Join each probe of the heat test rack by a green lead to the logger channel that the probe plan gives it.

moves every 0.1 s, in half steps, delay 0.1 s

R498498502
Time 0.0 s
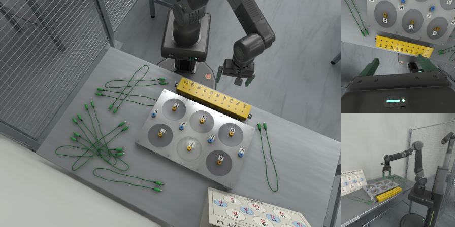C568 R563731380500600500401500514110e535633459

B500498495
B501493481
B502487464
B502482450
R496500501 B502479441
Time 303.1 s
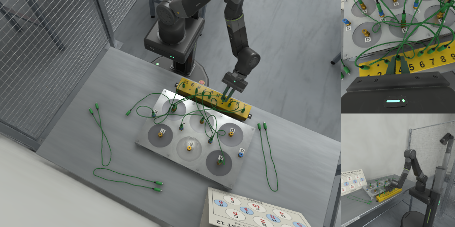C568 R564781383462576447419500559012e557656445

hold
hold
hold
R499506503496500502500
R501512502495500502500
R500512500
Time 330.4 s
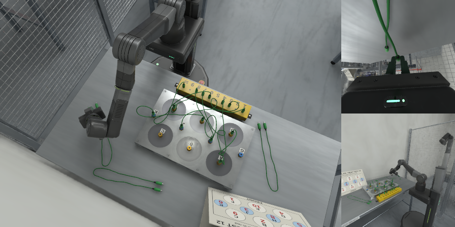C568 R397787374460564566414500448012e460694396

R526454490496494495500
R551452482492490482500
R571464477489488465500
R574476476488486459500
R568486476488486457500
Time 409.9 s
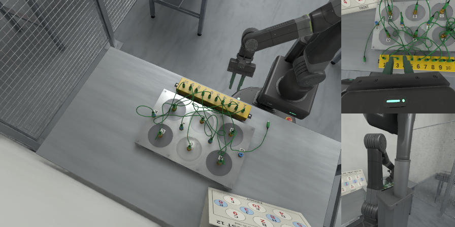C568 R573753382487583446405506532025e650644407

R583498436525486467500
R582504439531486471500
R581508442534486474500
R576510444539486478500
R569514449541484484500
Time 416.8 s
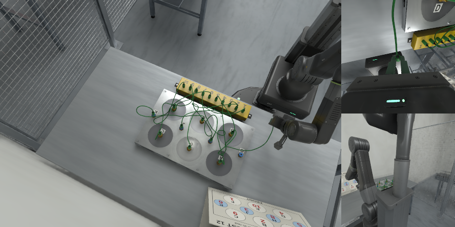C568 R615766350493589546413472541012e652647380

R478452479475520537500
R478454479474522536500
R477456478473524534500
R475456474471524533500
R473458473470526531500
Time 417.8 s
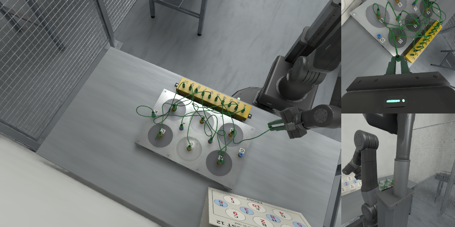C568 R600744335453587515466467588012e658644398

R454498455473532523500
R454512455475534522500
R457530458477532521500
R462542464479528521500
R470550472480526518500
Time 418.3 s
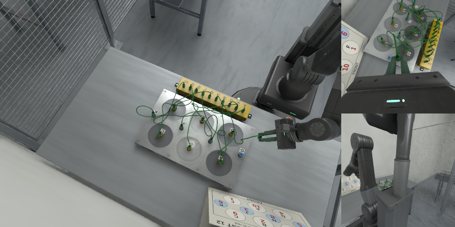C568 R588745323439578512502487599012e654646384

R477558478481524515500
R481574482482522514500
R483586486487520510500
R488580492498512505500
R495566498504506500500
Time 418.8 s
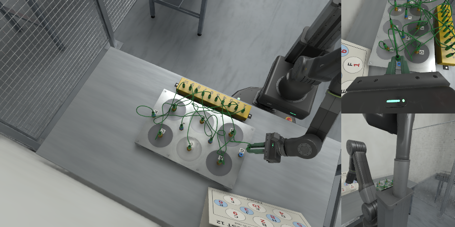C568 R580766316431570516527505596012e645656358

R500548500505502498500
R501530502505500498500
R502516504504500498500
R501508502502500499500
R501504502
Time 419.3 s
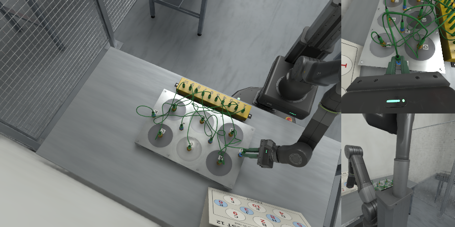C568 R580776316432570520528500596012e643661351

hold
hold
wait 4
R499504503
R499510503
R501512502
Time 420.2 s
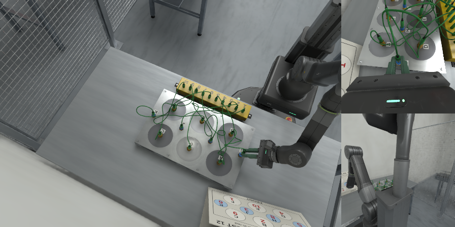C568 R580777316432570520528500596012e642661351

R501508502
R501506502
R501508502
R501512502
R501518502
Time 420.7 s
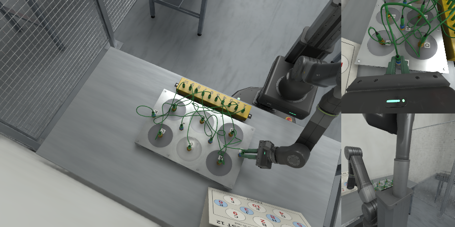C568 R580780316432570520528500596012e642663349

R501520502
R501522502
R499518503
hold
R499506503
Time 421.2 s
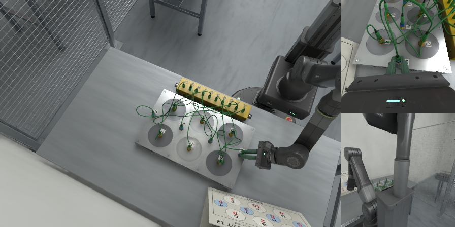C568 R580782316431569520528500596012e641664346

R499498503
hold
R501496502
hold
hold
R501496502500500500513
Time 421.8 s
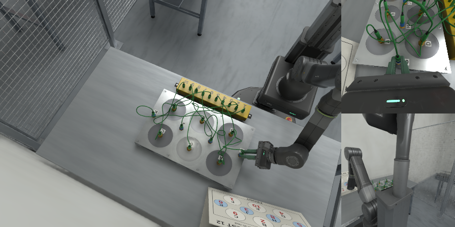C568 R580782316432571520528500596012e641664347

hold
hold
hold
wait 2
R509490500
R523470496
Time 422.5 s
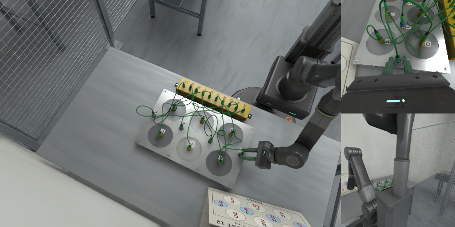C568 R580782316432571520528500596025e641664347

R532444492
R533416490
R528402490
R522396490
R522400481
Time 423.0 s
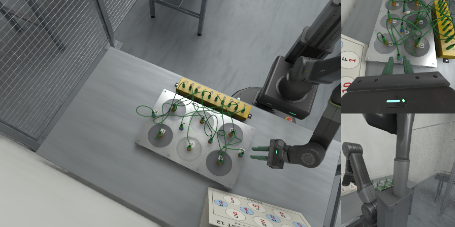C568 R587764313432571520528500596025e649656359

R532408468501500502500
R538430459
R539458456
R533480461
R523494474
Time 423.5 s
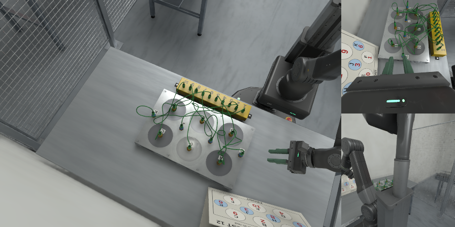C568 R596743304432570520528500596025e656652366

R513498485
R506498495
hold
hold
hold
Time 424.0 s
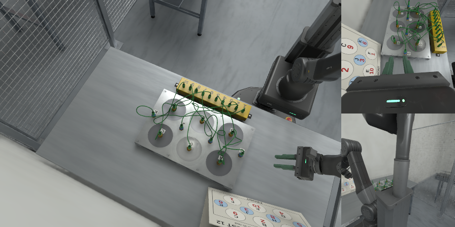C568 R600742299432570520528499596025e657653363

hold
hold
R497498503
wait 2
R500500500
hold
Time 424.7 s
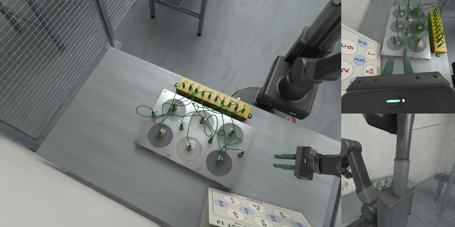C568 R599742299432570520528500596025e657653363

hold
hold
hold
hold
hold
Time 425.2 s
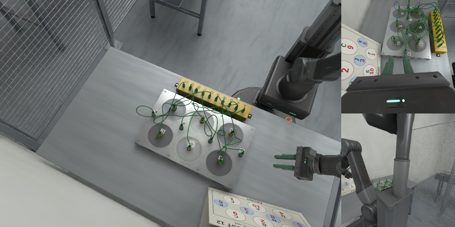C568 R599742299432570520528500596025e657653363

hold
hold
hold
hold
hold
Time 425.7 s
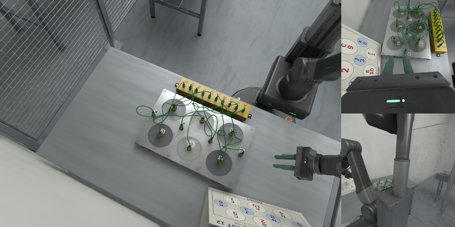C568 R599742299432570520528500596025e657653363

done
